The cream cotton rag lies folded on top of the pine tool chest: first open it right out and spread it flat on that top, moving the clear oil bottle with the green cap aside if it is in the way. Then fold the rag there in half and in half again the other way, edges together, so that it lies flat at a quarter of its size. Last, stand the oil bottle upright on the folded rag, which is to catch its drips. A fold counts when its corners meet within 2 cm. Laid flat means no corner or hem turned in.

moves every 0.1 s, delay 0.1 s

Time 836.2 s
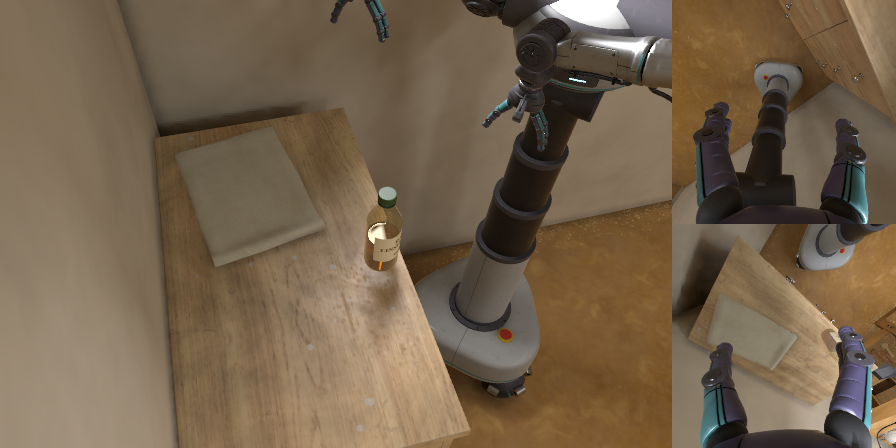C552 R508640469500600500586500448083t500450596i508549597m492549597e561589452 L574664428500600500414500551083t500550596i508451597m492451597e618609397

hold
R494501498500495500500 L497497499497502503500
R484502495500487500500 L491494496493505509500
R478504493500483500500 L488492495491507512500
R477504492500482500500 L487491495491507512500
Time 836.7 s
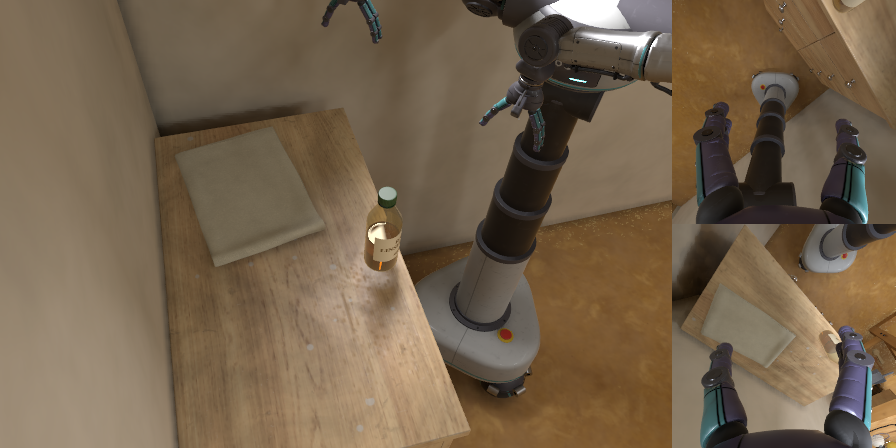C552 R504641468500600500592500460083t500450596i508549597m492549597e558589452 L572663427491599493417497556083t500550596i508451597m492451597e619608398

R478504492500482500500 L488492495491508512500
R478504492500482500500 L488492494490508513500
R477504492500482500500 L488492494490507513500
R477503493500482501500 L487491494491507512500
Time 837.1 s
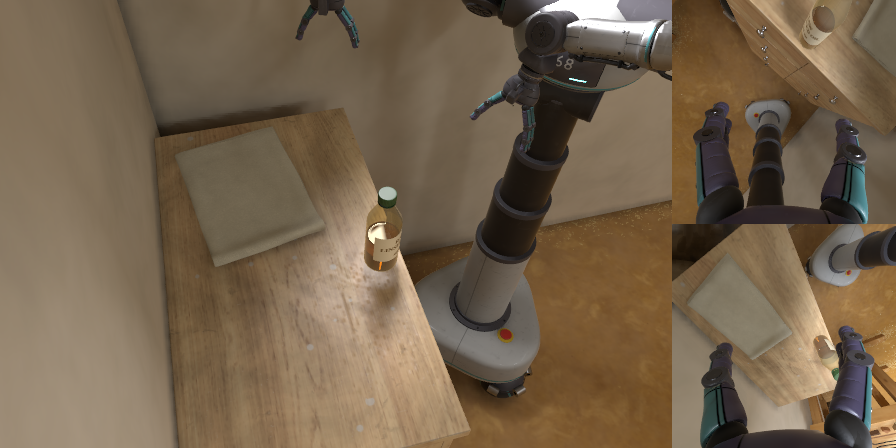C552 R494643464500600500599500487083t500450596i508549597m492549597e549590454 L566659424471594481426490566083t500550596i508451597m492451597e620604399

R477503493499481501500 L487492494491507512500
R478504492499482500500 L488492494490507513500
R478504492500482500500 L488492494490508513500
R477504492500482500500 L488492494490508512500
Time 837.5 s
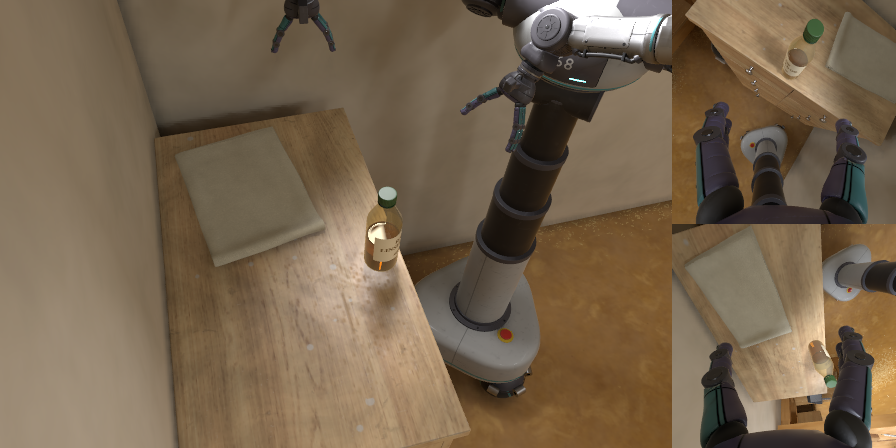C552 R483644460500600500599500515083t500450596i508549597m492549597e539593457 L560655421451583472436487576083t500550596i508451597m492451597e621602400

R477504492500482500500 L488492494490507512500
R477504492500482500500 L487492494491507512500
R478503493500482501500 L487492494491507513500
R478503492500482501500 L487493494490507513500
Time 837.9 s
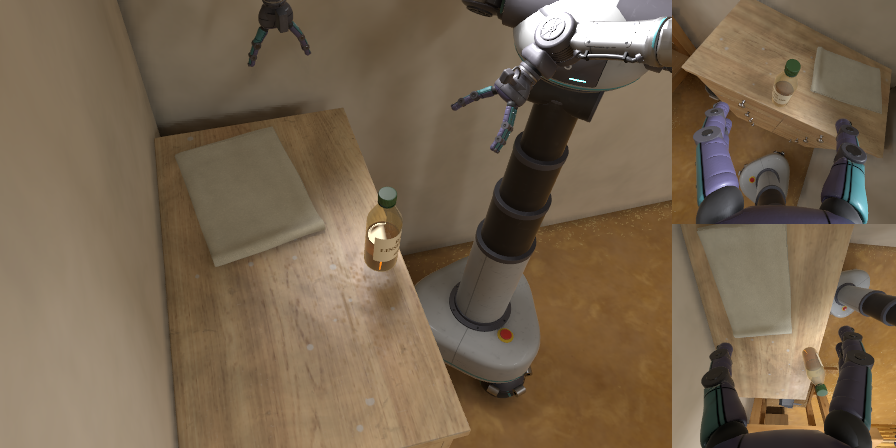C552 R473646457500600500591500542083t500450596i508549597m492549597e529599461 L553652418434568468447488584083t500550596i508451597m492451597e622602400

R483502494500486500500 L488493494490508512500
R493501498 L488493494490508512500
L488492494491507513500
L488492493491507513500
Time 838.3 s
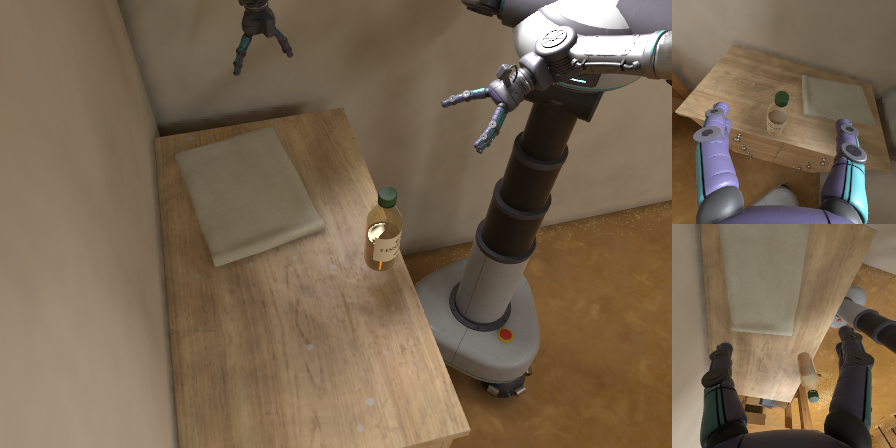C552 R467647455500600500583500556083t500450596i508549597m492549597e522606464 L547648416419548468460493591083t500550596i508451597m492451597e622604398

L487492493490507512500
L486492494490507512500
R500500500 L490494496493506509500
L497498498497503504500
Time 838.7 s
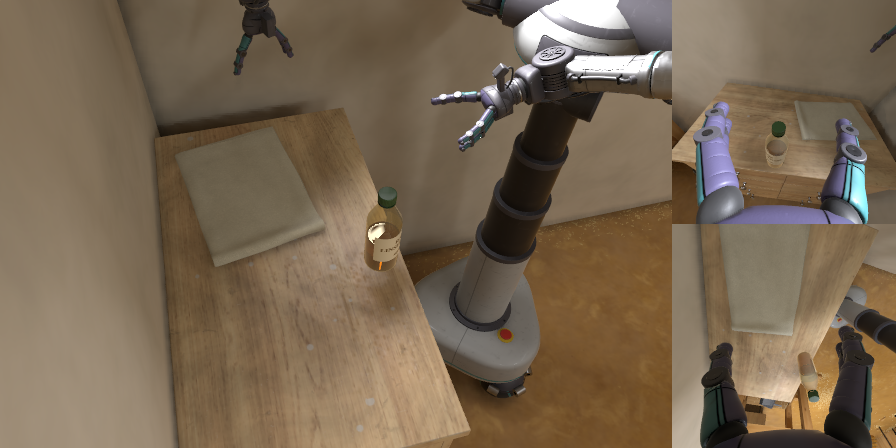C552 R467647455500600500583500556083t500450596i508549597m492549597e522606464 L541644413408528472470499595083t500550596i508451597m492451597e622609395

hold
hold
hold
R500501500e500504498 L500501500
R500505500e500508498 L500505500e500508499
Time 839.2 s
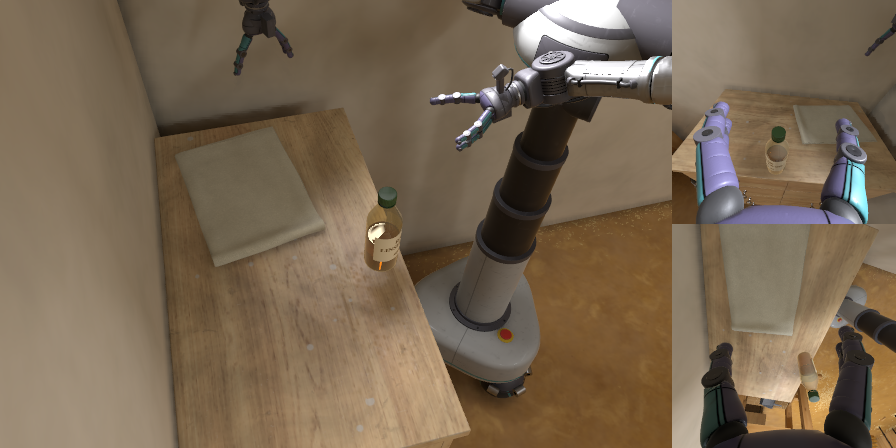C552 R467647455500600500583500556083t500450596i508549597m492549597e522606464 L541644413407526473472500596083t500550596i508451597m492451597e622610395

R500510500e500511499 L500510500e500513499
R500515501e500516500 L501515500e500517499
R500520501e501519499 L501520500e500520500
R501525500e501520498 L500524500e498523499
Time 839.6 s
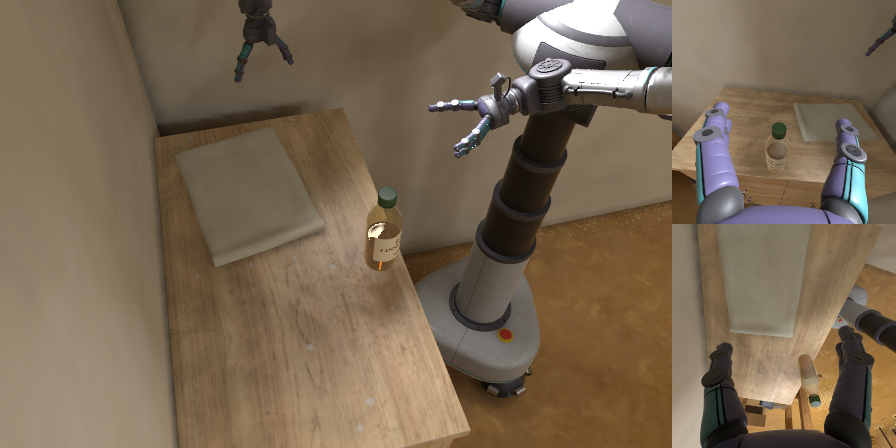C552 R467652455500600500583500556083t500450596i508549597m492549597e522611463 L541649413407526473472500596083t500550596i508451597m492451597e622615394

R501523500e501519499 L500522501e498522500
R500520500e500520500 L500521500e499521500
R500518500e500520500 L500519500e500519500
R500518500e500519500 L500519500e500519500
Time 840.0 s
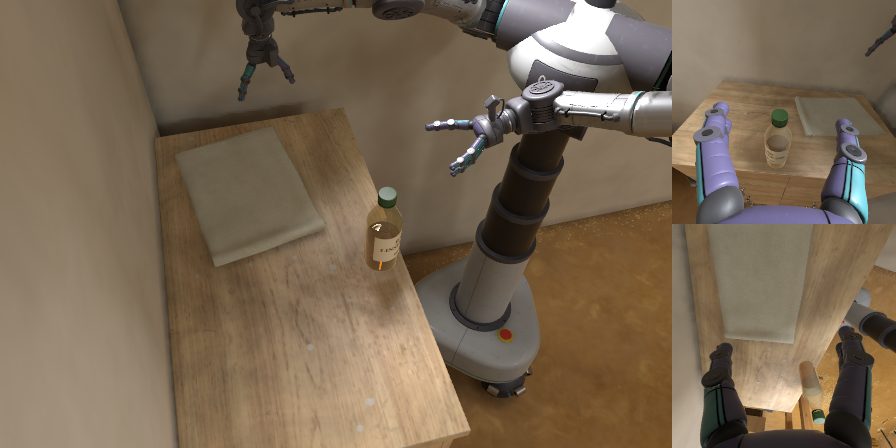C552 R467662455500600500583500556083t500450596i508549597m492549597e522620463 L541659413407526473472500596083t500550596i508451597m492451597e621625394

R500518500e500518500 L501518500e500518500
R501518500e500518500 L501517500e500518500
R501519500e500519500 L500518500e500519500
R500518500e500520500 L500519501e500519500
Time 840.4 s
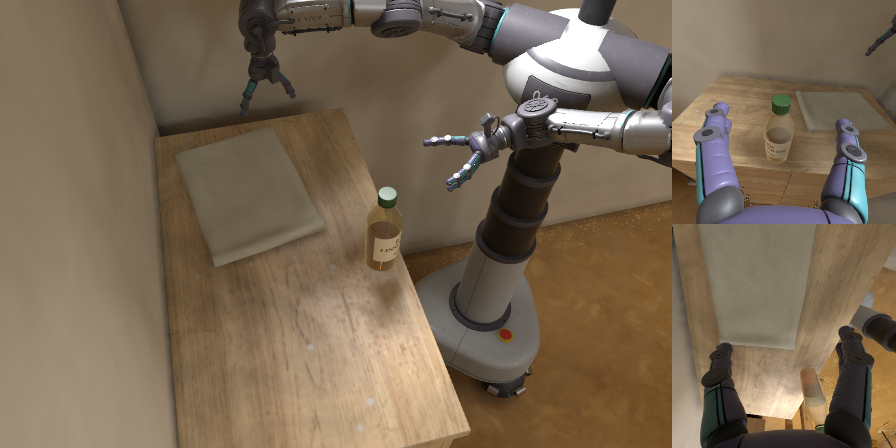C552 R467670455500600500583500556083t500450596i508549597m492549597e522628463 L541667413407526473472500596083t500550596i508451597m492451597e621634394

R500519501e500519500 L500519501e500519500
R500519501e500519500 L500518500e500519500
R500518500e500519500 L501519500e500519500
R500517500e500518501 L501518500e500518500
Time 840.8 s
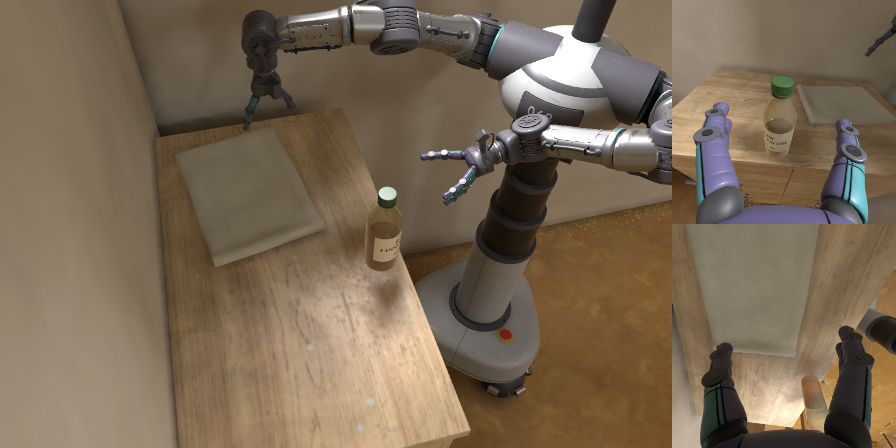C552 R467679455500600500583500556083t500450596i508549597m492549597e522637463 L541676413407526473472500596083t500550596i508451597m492451597e621642394

R501517500e500518500 L500517500e500518500
R501519500e501519500 L500518500e500519500
R500520500e500520500 L500520500e500520500
R500518500e500519500 L500518500e500519500
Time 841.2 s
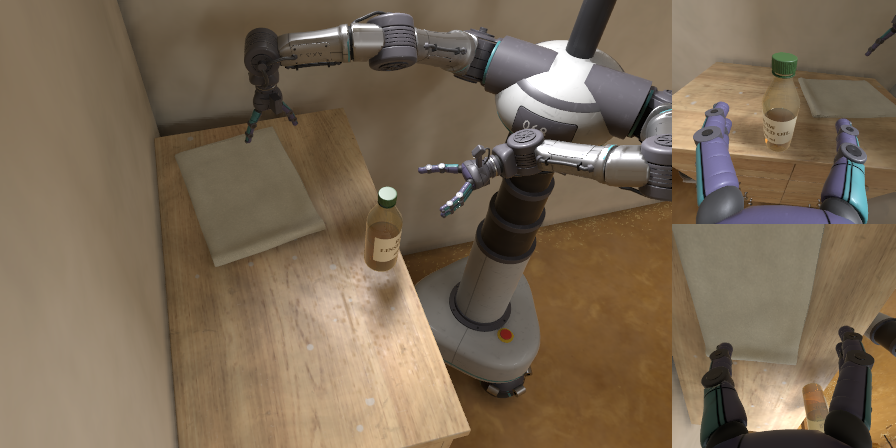C552 R467687455500600500583500556083t500450596i508549597m492549597e522645463 L541684413407526473472500596083t500550596i508451597m492451597e621651394

R500518500e500519500 L500518500e500518500
R500516500e500518501 L501516500e501517501
R500512501e500517502 L501512501e502514501
R501507501e500511501 L500507501e501509501
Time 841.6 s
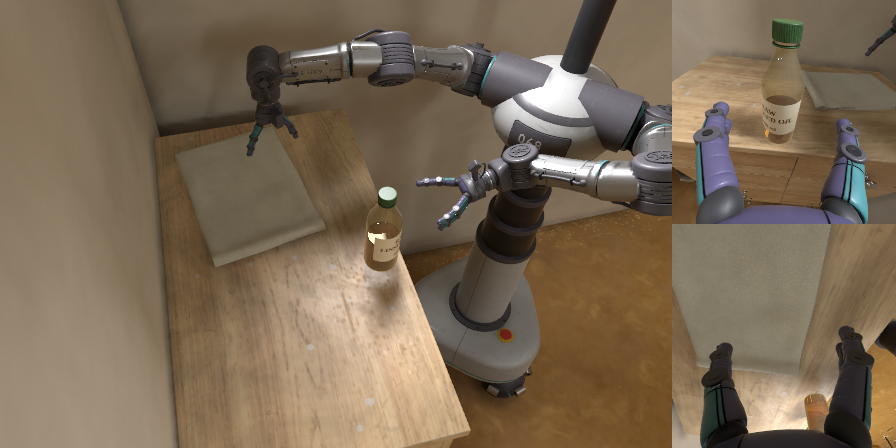C552 R467695455500600500583500556083t500450596i508549597m492549597e522654463 L541693413407526473472500596083t500550596i508451597m492451597e622659394

L500502500e500503501
hold
hold
R500500500
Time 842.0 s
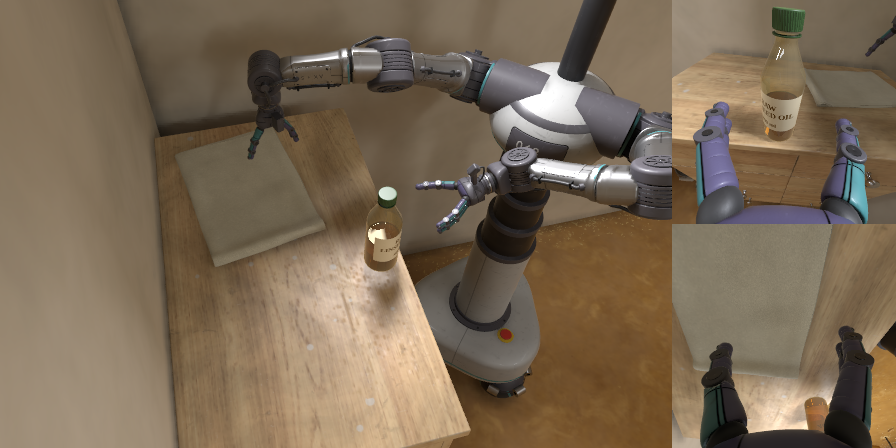C552 R467697455500600500583500556083t500450596i508549597m492549597e522656463 L541694413407526473472500596083t500550596i508451597m492451597e622661394

hold
R500500500 L493502498
L478506493
L469509490500499501500
L472508491
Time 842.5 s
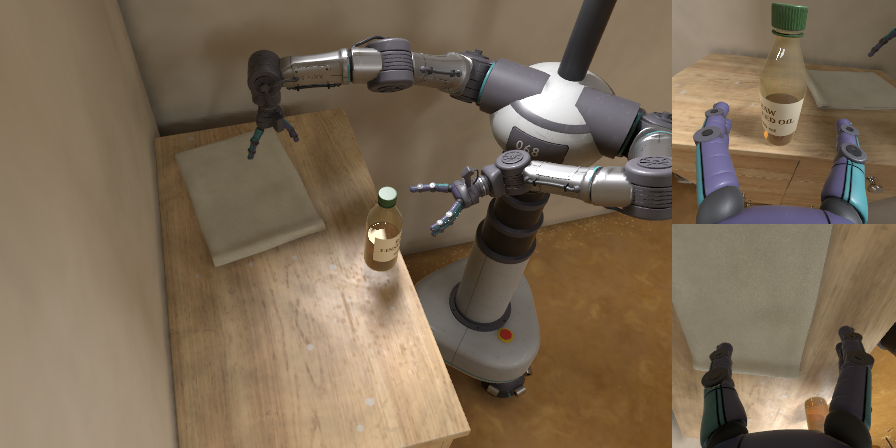C552 R467697455500600500583500556083t500450596i508549597m492549597e522656463 L537695411407526473472500596083t500550596i508451597m492451597e619662395

L477507493
L480506494
L481505494
L481505495
